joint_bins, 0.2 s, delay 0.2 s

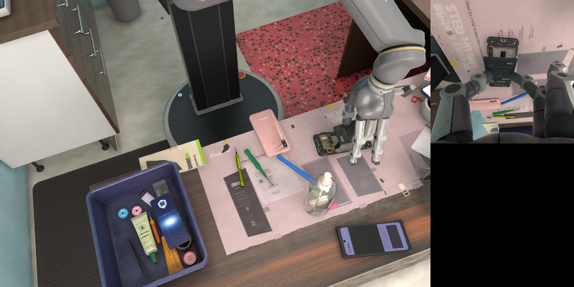R joints -9 56 27 92 152 -57 -96, 583 236 68, 1 -17 -98, 99 -16 3, 36, tips 0 -33 176, 30 102 174, 0 27 178, -30 94 176. Torso joints 806. Camera 998 -197 930, -51 7 -86, 31 95 -11

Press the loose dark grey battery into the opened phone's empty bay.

128 129 128 127 128 128 128 36 128 121 131 128 128 128 128 138 133 128 128 128 128
